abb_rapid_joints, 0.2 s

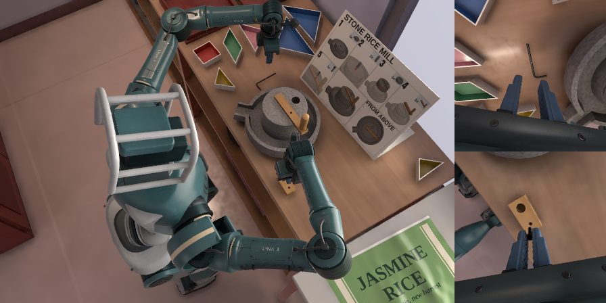R joints 120 37 -117 116 -71 73 -2, 388 -135 865, -1 0 -100, 95 -30 -1, 9. L joints 107 40 -103 71 -77 93 7, 559 286 912, 0 0 -100, -39 -92 0, 26. Torso joints 256. Base. Camera 42 -441 2027, 17 39 -91, 87 -48 -4
T_ROB_R: MoveAbsJ [120.3,37.2,-117.0,116.5,-70.8,73.4,-1.6], vmax, fine, tool0;
T_ROB_R: g_MoveTo 8.6;
T_ROB_L: MoveAbsJ [107.1,40.4,-102.7,70.8,-77.4,93.3,6.7], vmax, fine, tool0;
T_ROB_L: g_MoveTo 25.9;
Set_torso [255.9];
Set_base [0.0,0.0,0.0];

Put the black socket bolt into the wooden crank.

T_ROB_R: MoveAbsJ [121.9,33.6,-112.1,110.8,-65.8,78.6,-9.2], vmax, fine, tool0;
T_ROB_R: g_MoveTo 0.0;
T_ROB_L: MoveAbsJ [107.0,40.4,-102.7,70.9,-77.4,93.2,6.6], vmax, fine, tool0;
Set_base [0.0,-0.1,0.0];
